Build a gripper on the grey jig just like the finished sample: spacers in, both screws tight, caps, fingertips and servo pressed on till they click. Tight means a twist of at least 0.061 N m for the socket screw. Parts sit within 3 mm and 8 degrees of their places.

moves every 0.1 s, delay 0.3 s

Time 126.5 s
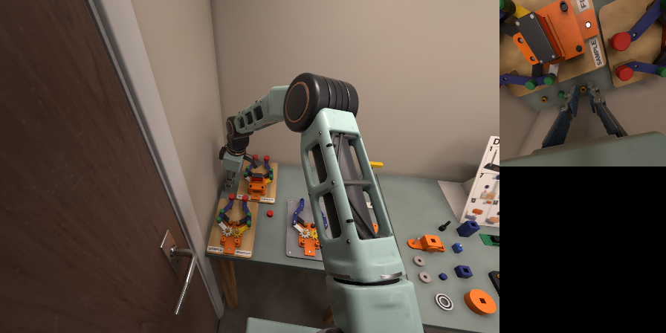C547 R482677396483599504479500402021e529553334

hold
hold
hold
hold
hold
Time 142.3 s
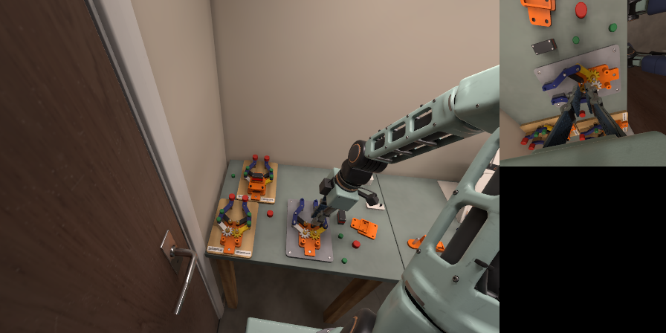C547 R554663350479598502487499401012e578523300

hold
hold
hold
hold
R500501500
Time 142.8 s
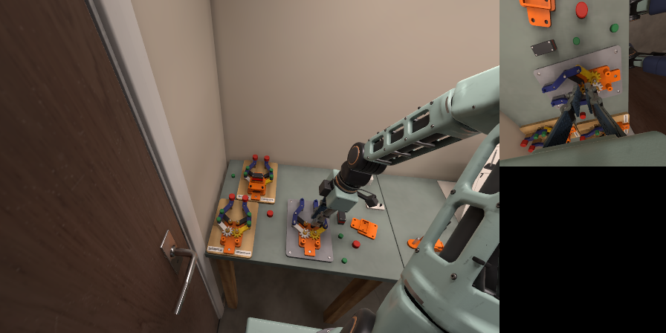C547 R554665351479598502487500401012e578523301

R500502501
R500503501
R500503501
R500504500
R500505500
R500506500
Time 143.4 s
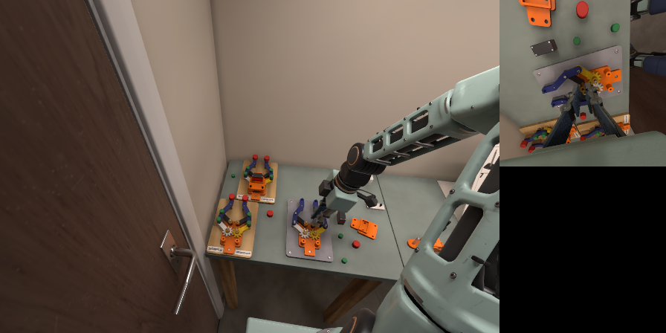C547 R554666351479598502487500401012e578524301

R500505500
R500504500
R500504500
R500503500
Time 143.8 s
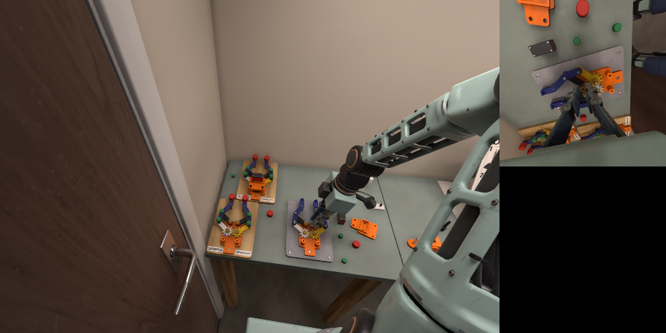C547 R554668351479598502487500401012e579525303

R500502500
R501502500
hold
R500500500
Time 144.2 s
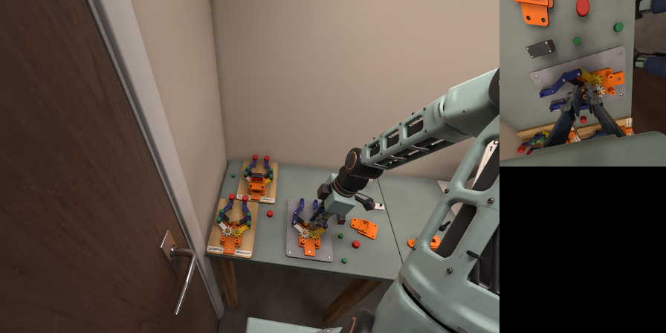C547 R554670351479598502487500401012e579526304

hold
hold
hold
hold
hold
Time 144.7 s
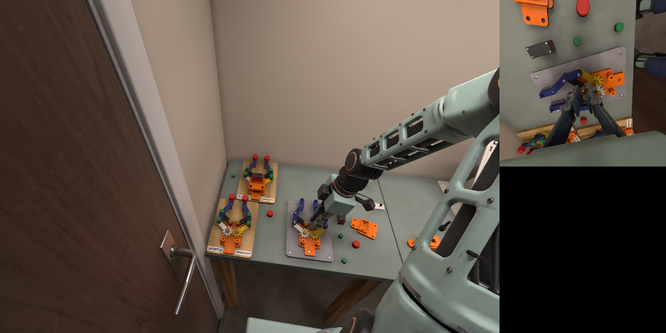C547 R554670351479598502486500401012e579527304

R500500500500500500514
R500500500500500500505
hold
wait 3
R500493500
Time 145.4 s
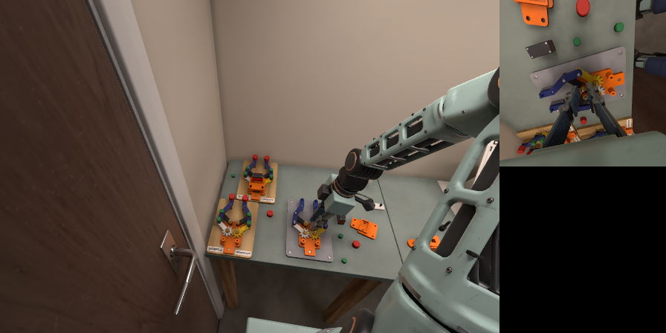C547 R554670351479598502487500401018e579527304

R501486500500500500504
R506481500500501499500
R513479501500503498514
R524486501499506497500
R535496502499508495516
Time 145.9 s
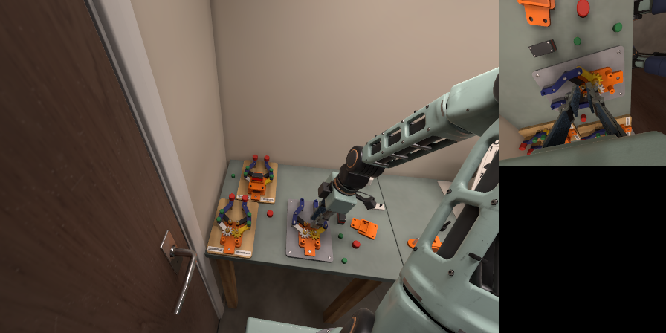C547 R554667351479598503487500401019e578525302

R540502501498509495500
R539503500498510495516
R540504500498510494500
R540504500498510494516
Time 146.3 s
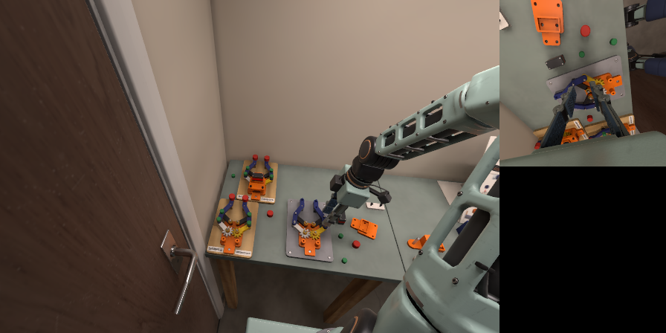C547 R565661352485599504478500402038e577521298

R540504500498510494500
R539505500498509494512
R534513501498508495500
R527521501499507496500
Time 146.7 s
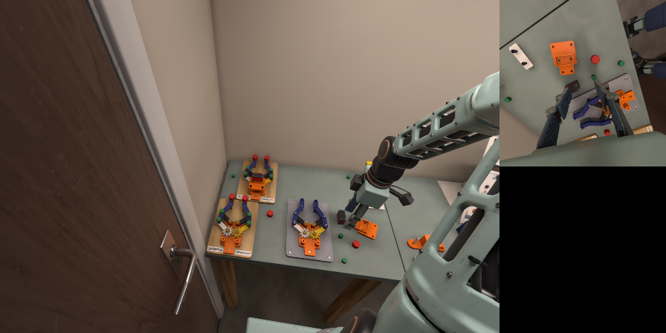C547 R582663352492600502464499407060e579522298

R514525500
R504524500
R500520500
R500514501
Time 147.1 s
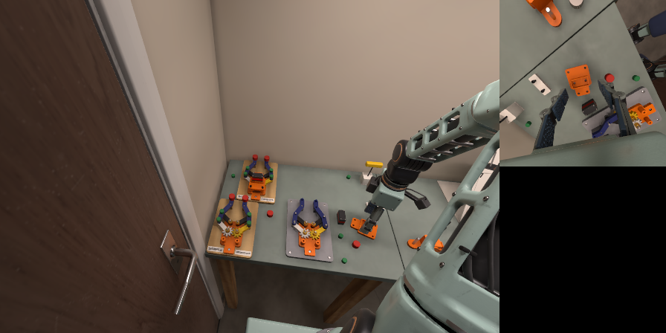C547 R595667352499600500453499411072e582527303

R500507501
hold
hold
hold
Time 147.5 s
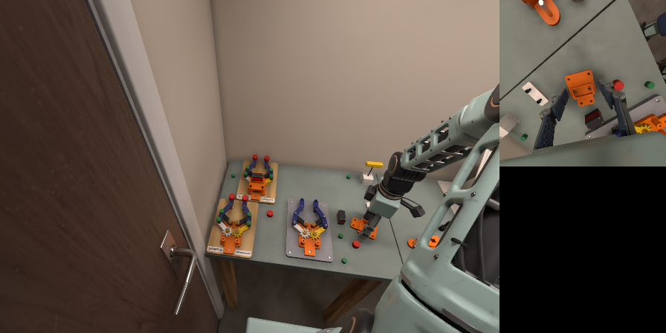C547 R598677352500600500452500412072e584533307

hold
R500500500499500500478
hold
R500500500
hold
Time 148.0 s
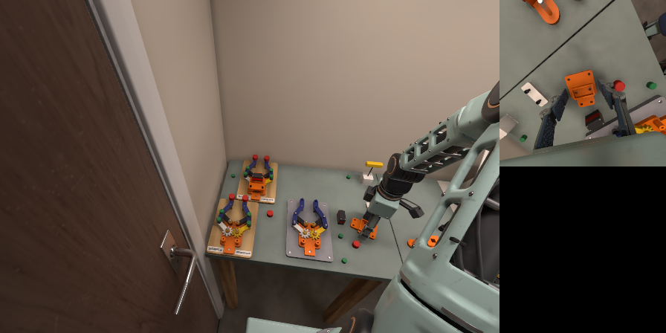C547 R598677352500600500452500412072e584533308

hold
hold
hold
hold
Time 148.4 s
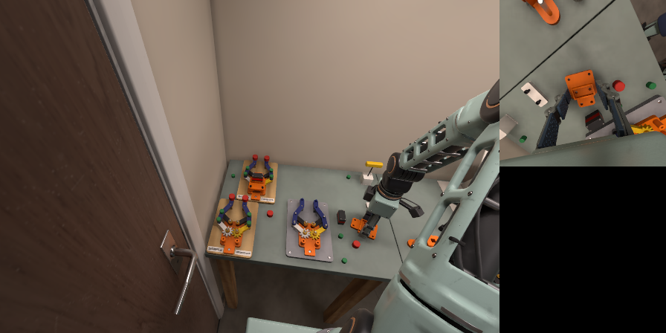C547 R598677352500600499452500412058e583533308

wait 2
R500493500
R500486500
R500478500
R499474500500501500500
R493472499500505500500
R486475497500510500500
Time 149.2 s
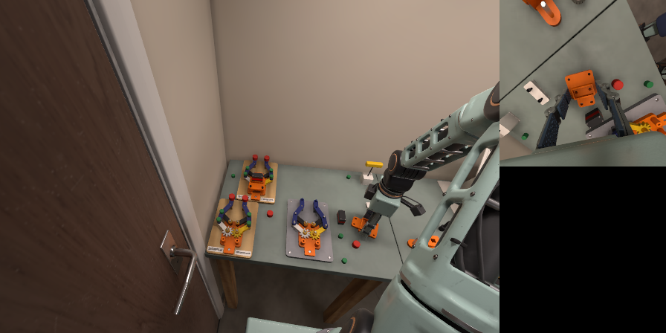C547 R598675352500600500452500412058e583531306

R481484497500513500500
R478494496500516501500
R476499496499517501500
R476499495499517500500
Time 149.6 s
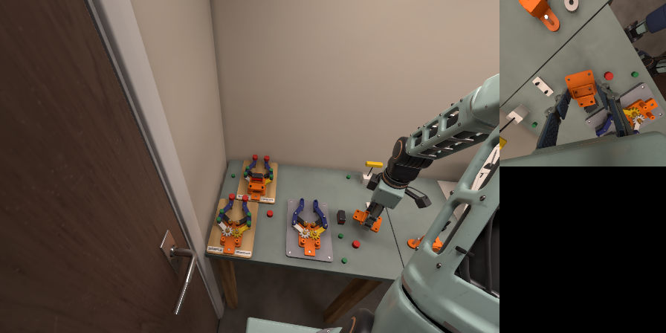C547 R595663352501600500445501416058e578523301

R475500495500516500500
R476500496500516500500
R477500496500517501500
R476500495500517501500
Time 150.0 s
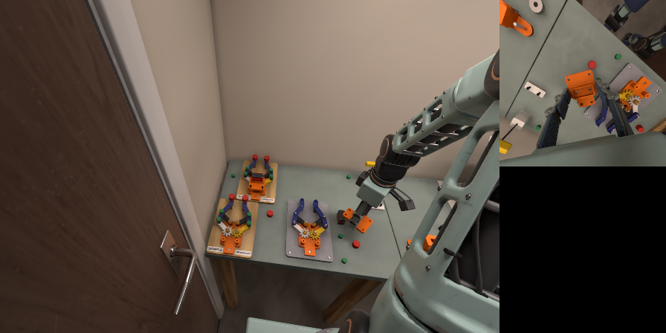C547 R586661350500600500429500430058e570520301

R476499496500516500500
R476500496499516500500
R475500495499517500500
R476500495500517500500
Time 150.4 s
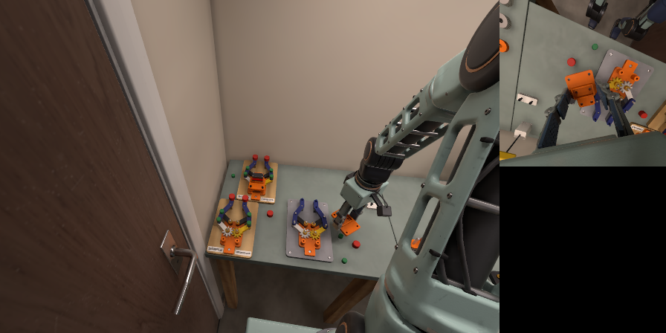C547 R576661348500600500413500451058e562517302

R477500495500516500500
R477501496500516500500
R476500496500517500500
R477500496500516500500
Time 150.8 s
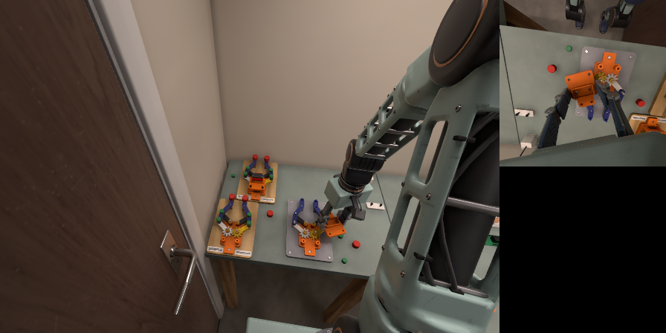C547 R564661346500600500403500477058e554515302

R481504496500513501500
R485508497500510501500
R491510499500506500500
R497510499
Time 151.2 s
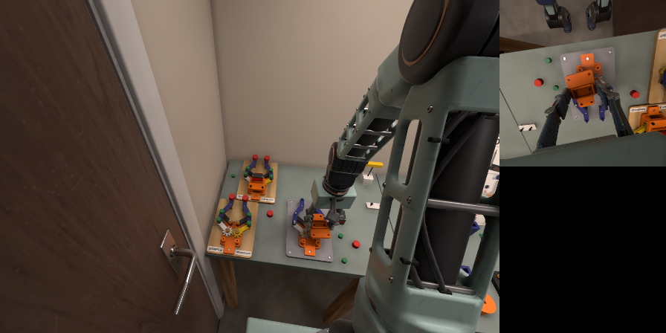C547 R554661344500600500400500502058e546514302

R500506500
R500502500
hold
hold
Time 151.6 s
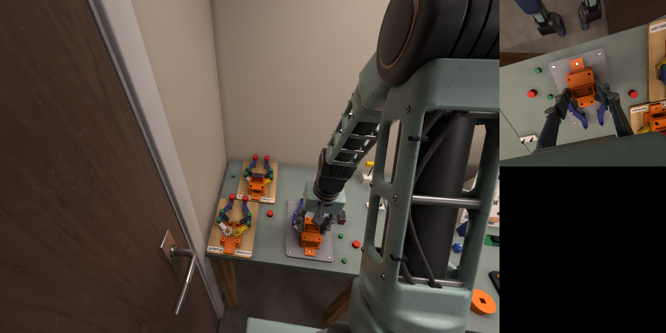C547 R549665343500600500401500512058e543516305

hold
R501500500500501500500
hold
hold
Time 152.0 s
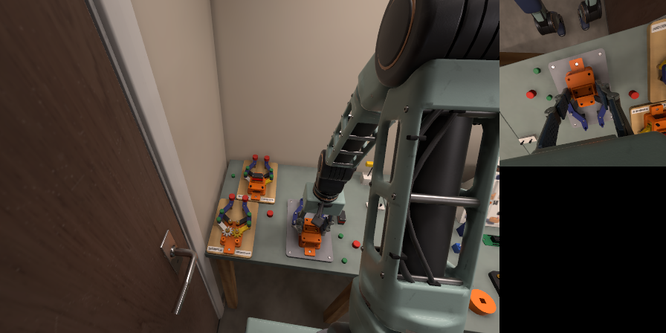C547 R549666343500600500401500512058e543516306

R500501500
R500502500
R500502500
R500502500
R500503500
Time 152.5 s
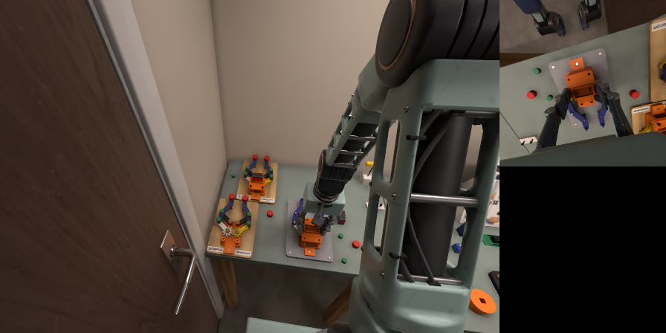C547 R549666343500600500401500513058e544517306

R500503500
R500502500
R500502500
R500502500
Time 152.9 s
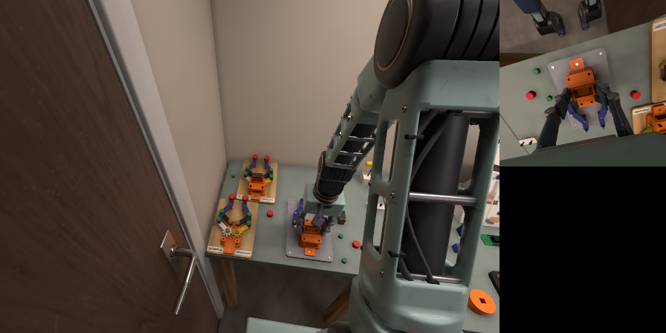C547 R549667343500600500401500513058e544517307

hold
R500501500
hold
hold
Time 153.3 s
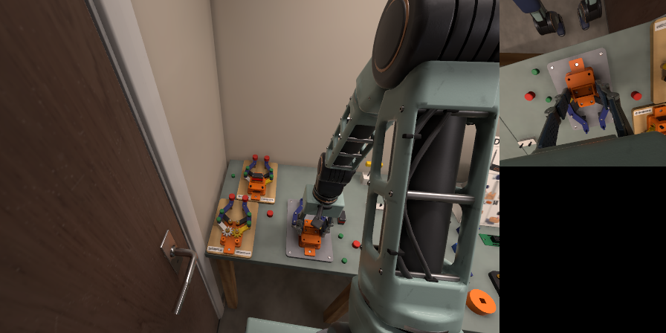C547 R549668343500600500401500513058e544518308

R500501500500500500515
R500501500500500500510
hold
hold
hold
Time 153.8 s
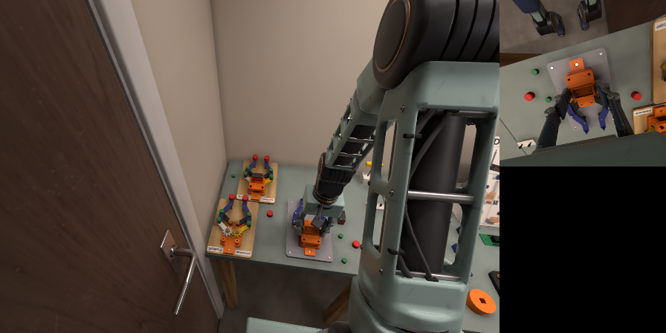C547 R549669343500600500401500513062e544518308

hold
hold
hold
R500494500
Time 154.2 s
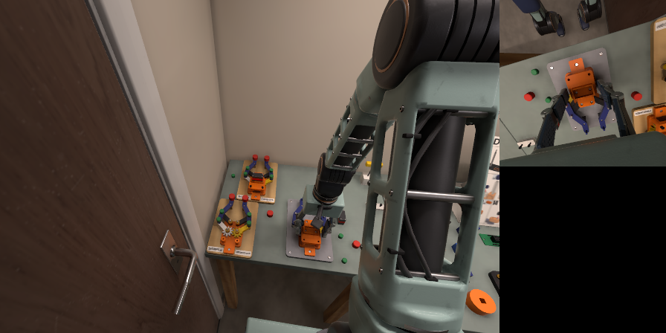C547 R549669343500600500401500513068e544518308

R501487501
R505480503500500500503
R511478505500500500492
R521486510
R530496515500500500485
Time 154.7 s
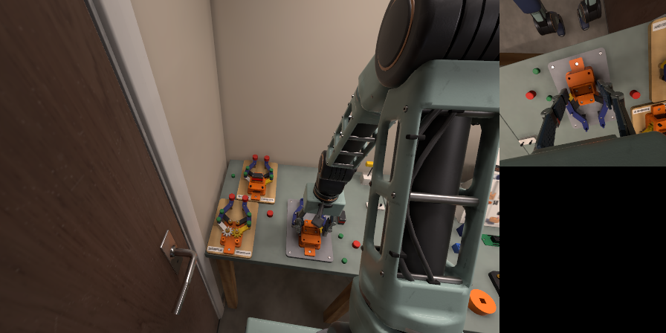C547 R550666343500600500401500513068e544516306

R534502517
R534502517500500500493
R533502517
R533503517500500499493
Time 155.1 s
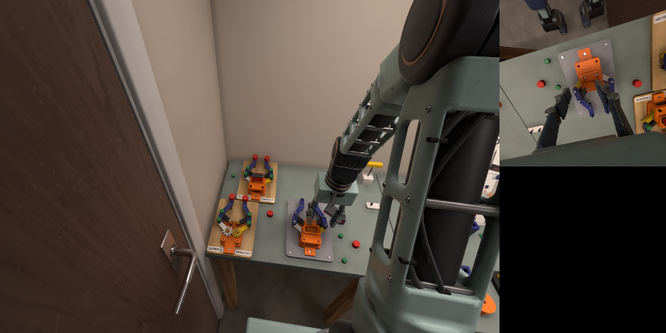C547 R558660347500600500401500513054e548515303

R533503517
R534503517500500500494
R534503517
R534503517501500499493
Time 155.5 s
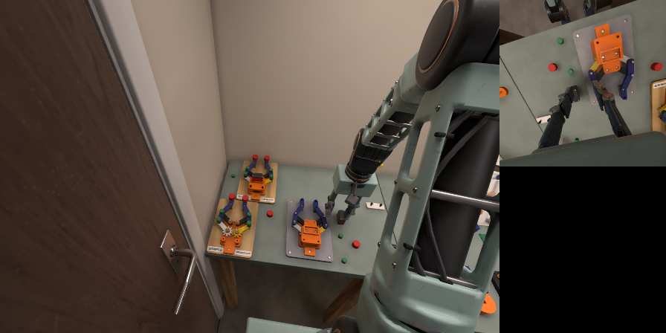C547 R571661354499600500401499513045e556519307

R533503516
R533503516500501500493
R533503516500501500500
R533503516501500499494
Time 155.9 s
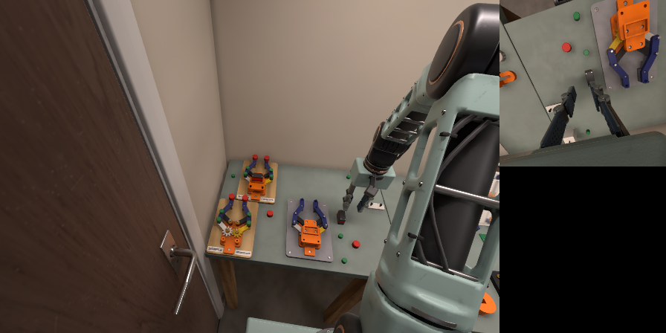C547 R587662363499600500401500513030e563525311

R531506515
R528511514
R518517510
R508521505
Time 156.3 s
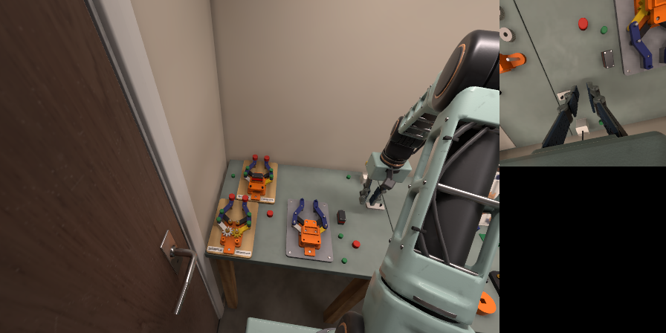C547 R602663370500600499401500513018e571532315

R502518501
R500514500
R500507500
R500502500500500500500
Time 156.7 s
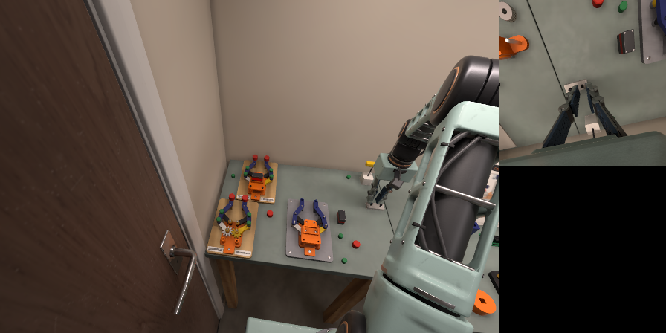C547 R610669374500600500401500513018e576541319

hold
hold
hold
R499500500500500500482
hold
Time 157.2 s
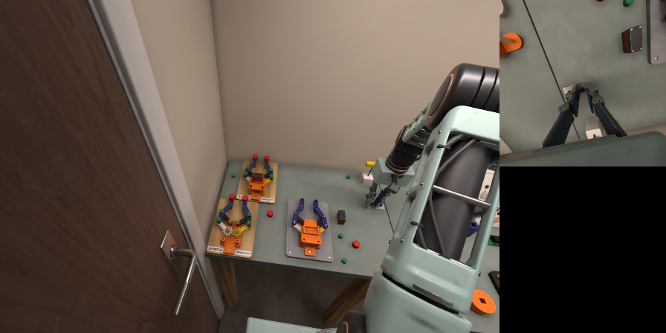C547 R610674374500600500401500513018e577543320

R500500500
hold
hold
hold
hold
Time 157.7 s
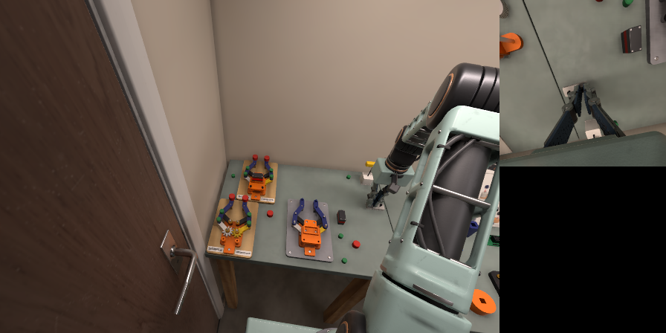C547 R610674374500600500401500513007e577543320

hold
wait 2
R500495500
R500490500
R500485500
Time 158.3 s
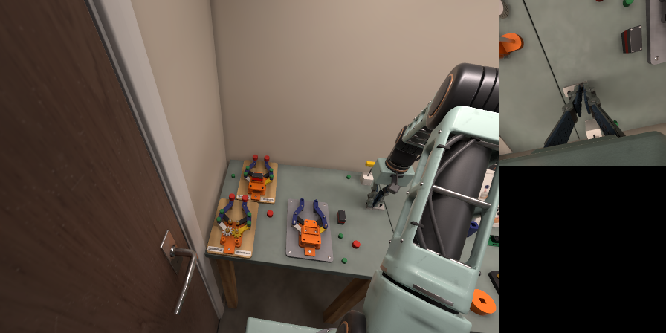C547 R610674374500600500401500513006e577543320

R500482500
R500477500
R498474498
R490476494
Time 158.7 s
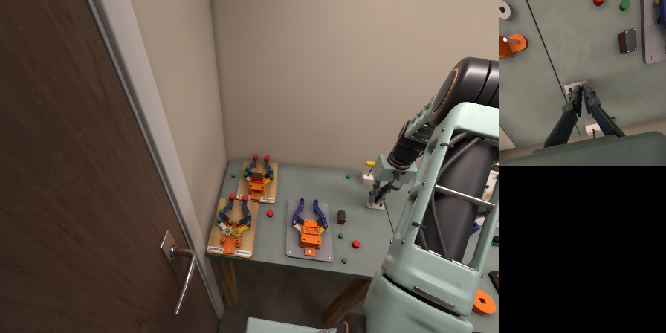C547 R610669374500600500401500513006e576540319

R481483490
R475491486
R473498485
R471501484
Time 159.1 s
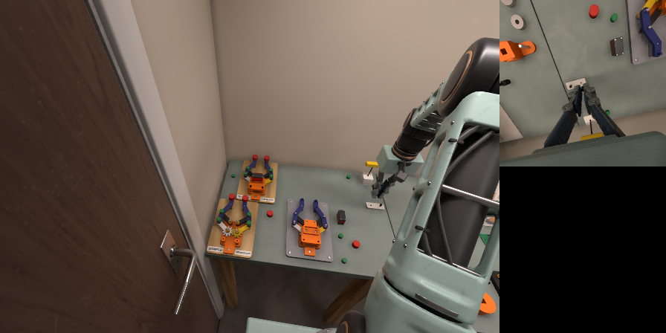C547 R607659372500600500401500513006e573533315

R471500484
R471499484
R472500485
R472501485
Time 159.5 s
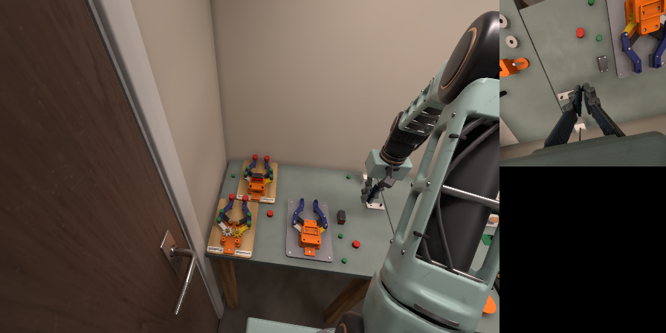C547 R595658365500600500401500513006e567526311

R472500484
R472499484
R471500484
R471500484
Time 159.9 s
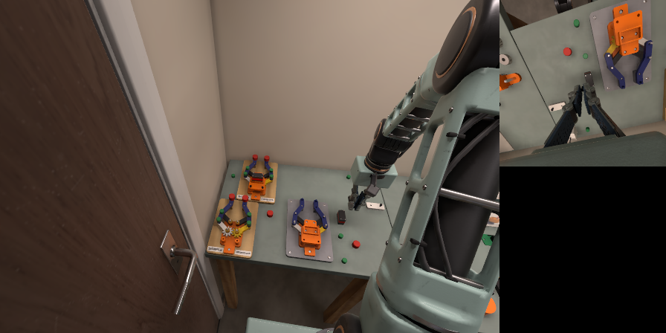C547 R584658359500600500401500513006e561521307

R470500484
R471500484
R471501484
R472500484
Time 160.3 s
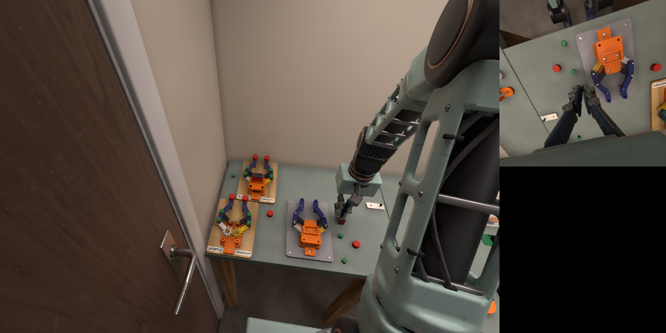C547 R570657351500600500401500513006e554516303

R472500484
R473500485
R474500485
R476500487
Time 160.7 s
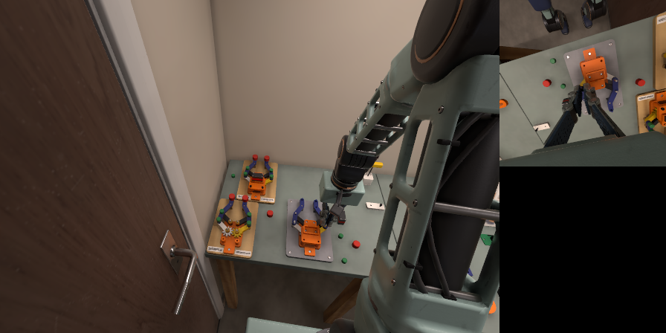C547 R559658345500600500401500513006e548513300

R479501489
R485505491
R490509494
R495510498
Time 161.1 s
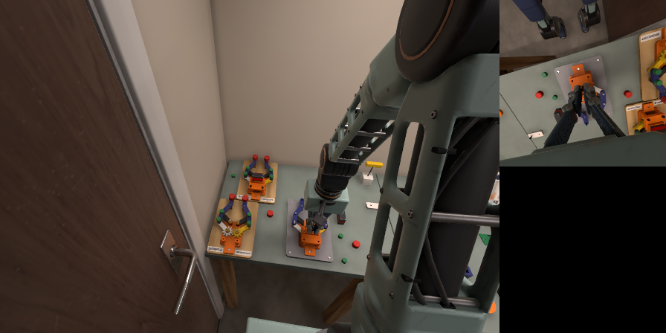C547 R547658338500600500401500513006e542510296

R499509499
hold
R500501500
hold
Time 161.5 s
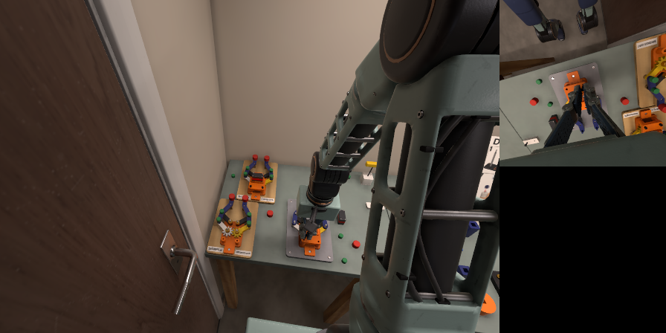C547 R543661336500600500401500513006e540511298

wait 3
R500501500
hold
R499501500
R499502500
